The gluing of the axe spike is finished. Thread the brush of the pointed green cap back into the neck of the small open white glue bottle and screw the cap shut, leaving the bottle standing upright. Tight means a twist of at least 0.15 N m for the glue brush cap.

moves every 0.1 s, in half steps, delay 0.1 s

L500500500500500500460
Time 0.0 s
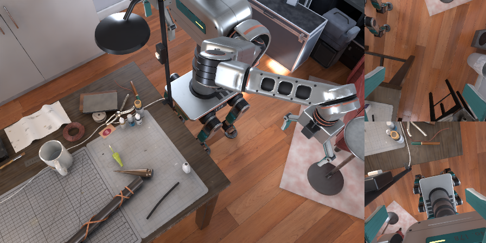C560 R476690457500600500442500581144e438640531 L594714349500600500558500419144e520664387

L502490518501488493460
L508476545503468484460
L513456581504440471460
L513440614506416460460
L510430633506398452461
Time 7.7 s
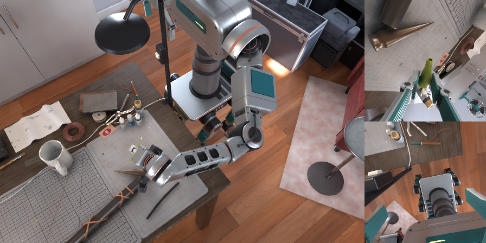C560 R476689457500600500442500581144e438640531 L457744357455570556432433530024e552726361

L619464481456588600500
L619470481453584603500
L618476480451580604500
L617482481450576606500
L614486481450572606500
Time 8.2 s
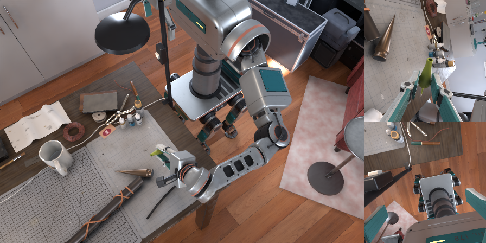C560 R476690457500600500442500581144e438640531 L480738353447555565513430570024e574727362

L611492482447566606500
L608498482447560606500
L591508485455548591500
L569520489467534567500
L544522494479522541500
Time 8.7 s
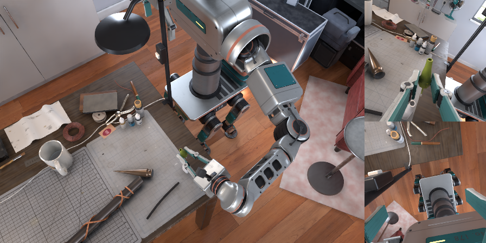C560 R476689457500600500442500581144e438640531 L500737349442540571573486567024e591726365

hold
hold
hold
hold
hold
L487502496502498504500
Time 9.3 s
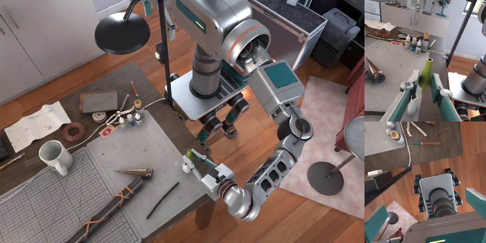C560 R476690457500600500442500581144e438640531 L504740349442537573578500562024e595725367

L475504491502498507500
L475504491
hold
hold
hold
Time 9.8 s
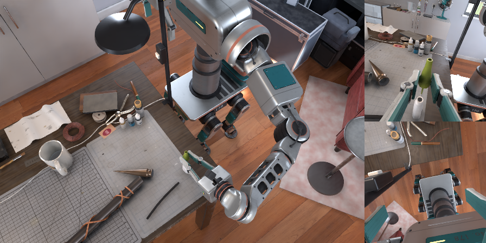C560 R476690457500600500442500581144e438640531 L501740348441535573578502563024e592727366

hold
hold
L501510499503500500500
L503520500
L503534500
L500544500
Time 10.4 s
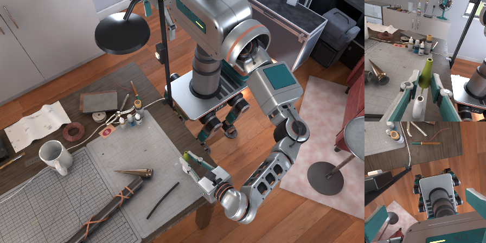C560 R476690457500600500442500581144e438640531 L501742348441534573578501563024e592728366

L500552500
L500554500
L500548500
L500542500
L500534500
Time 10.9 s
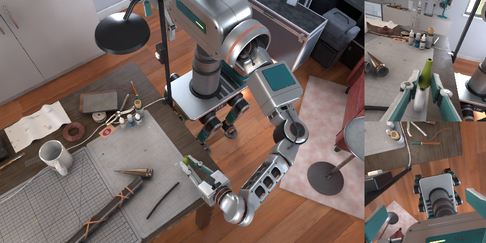C560 R476690457500600500442500581144e438640531 L501751348440534573578501563024e592730366

L500528500
hold
hold
hold
hold
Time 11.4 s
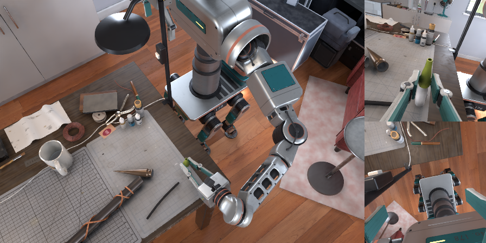C560 R476689457500600500442500581144e438640531 L501755348441534573578501563024e592732367

L500506500
L500510500
hold
L500506500500502500528
hold
hold
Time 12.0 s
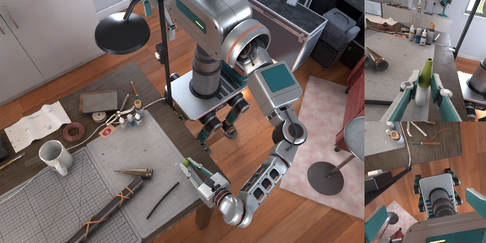C560 R476689458500600500442500581144e438640531 L501756348441534573578501563026e592732367

hold
hold
hold
L500502500
L497516503
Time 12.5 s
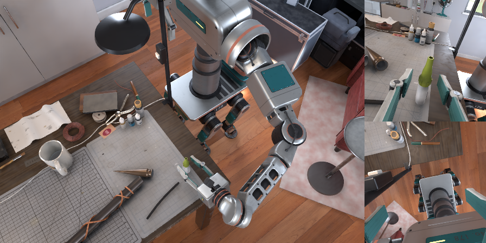C560 R476690457500600500442500581144e438640531 L501757348441534573578501562052e591732366

L496532504
L495544509
L493550507500498497500
L493550507
L493544507498500496500
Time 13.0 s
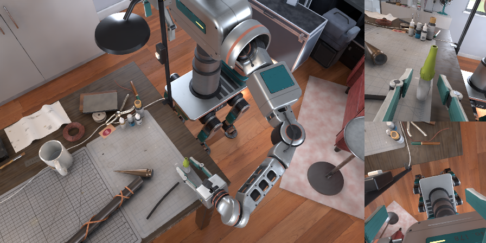C560 R476690457500600500442500581144e438640531 L500763349441534573578501563052e591734367

L496536507
L496524504
hold
hold
L500502500
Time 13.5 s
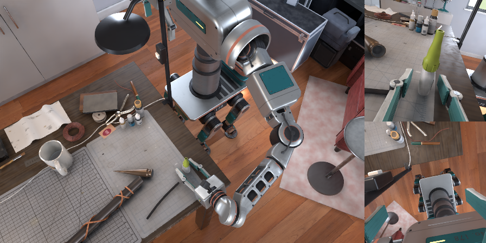C560 R476689457500600500442500581144e438640531 L500769350442536573578500562052e590736367

L500500500500500500460
L500500500500500500460
L500500500500500500460
L500500500500500500460
L500500500500500500468
hold
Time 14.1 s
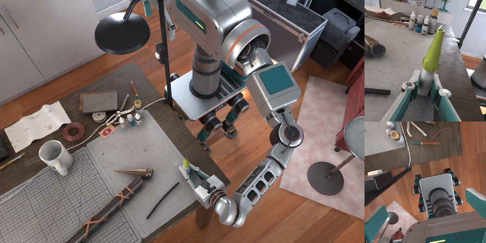C560 R476690457500600500442500581144e438640531 L500769350442536573578500562021e590736367

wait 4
R489504512500496500460 L499486501
R480510525500494500460 L495468509
R464516540500488500460 L475450534500508500500
R451522548500484500500 L452438562499516499500
R435528551500480500460 L430436590497524500500
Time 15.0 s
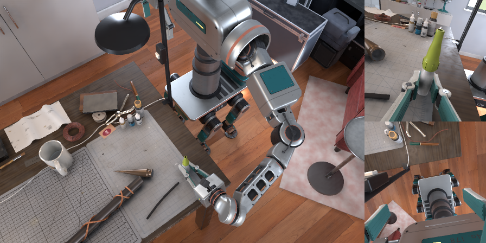C560 R474691460500600500440500580126e435640534 L499765351442536573579500562021e591735367

R423536549500478500460 L418436606496530499500
R414542541500476500460 L411438616496532499500
R409544529501474501460 L410438624496532499500
R408546509501474501500 L413444626497532500500
R411546495501476501500 L416448629499532499500
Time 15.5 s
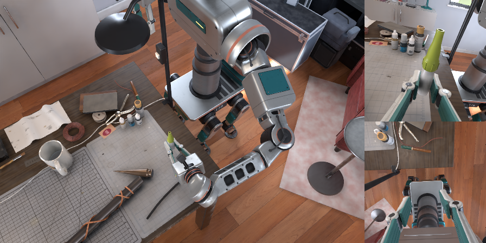C560 R457698469500600499427501568055e420646545 L482752373459539583590500544021e577738364

R416544483501478501500 L418452633500534500500
R424540477500480500500 L418456636500534500500
R436534475500484500500 L421458639500534500500
R451526474500488500500 L422464640500534500500
R468518482 L427468644500534500500
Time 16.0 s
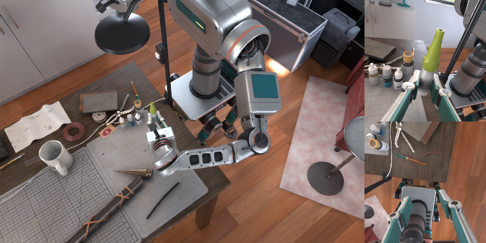C560 R443706466500600500419500558055e415651545 L467744396478539589597500525021e559740364

L430474647500534500500
L433478649501534501500
L435482649503534500500
L438488652503534500500
L443494653503534500500
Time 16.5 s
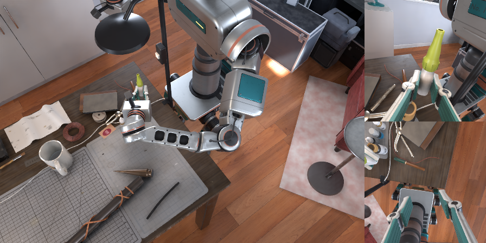C560 R439708464500600500417500556055e414652544 L453739425499539592600500501021e533741369

R500500500500498500500 L446500656504534501500
L448502653504534501500
L456504638504530501500
R500500500500500500500 L463504615503524500500
L477502576501516501500
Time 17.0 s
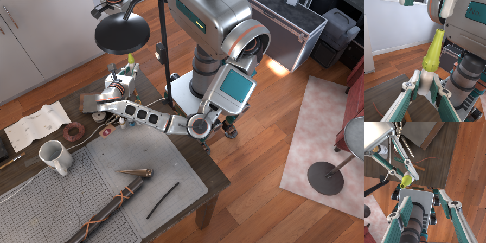C560 R439708464500600500417500555055e414652544 L442739454521536591597499477021e508741382

L488502540
L495500514501502501500
hold
hold
hold
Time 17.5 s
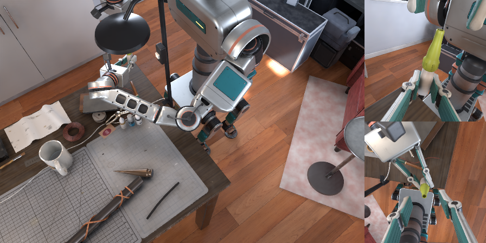C560 R439708464500600500417500555055e414652544 L439739464527536589596500471021e500740388

R501522499500498500491 L500500500
R503544497500494500500
R503560497500482500500
R501562499500470500500
R500556500500466500500
